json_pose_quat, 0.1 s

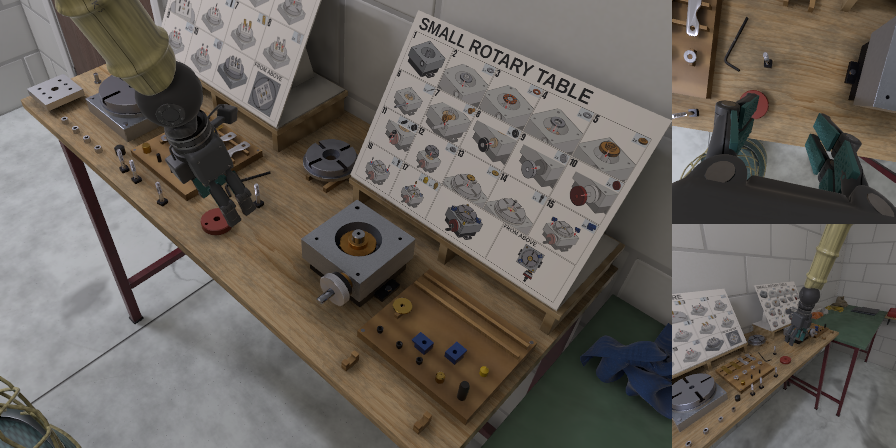R 616 -339 971, 25 -2 -97, -17 -99 -2, 73. Base. Camera 181 -946 1650, 53 45 -71, 65 -76 0
{"arm": {"position": [0.616, -0.339, 0.971], "rotation": [0.001, -0.988, 0.087, -0.124], "gripper": 0.073}, "base": [0.000, 0.000, 0.000]}

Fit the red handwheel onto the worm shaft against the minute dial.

{"arm": {"position": [0.625, -0.304, 0.961], "rotation": [0.000, -0.995, 0.087, -0.051]}}
